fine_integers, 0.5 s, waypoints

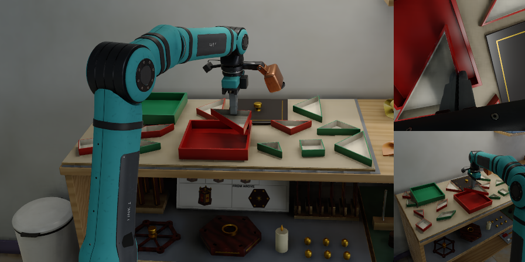R 782 -26 897, 0 0 -100, 98 18 0, 2. Camera -607 -612 1556, 80 42 -43, 43 -90 -6
78190,-2578,89710,20072,24153,73,205

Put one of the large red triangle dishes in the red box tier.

72329,5253,89291,26767,16440,-34,0
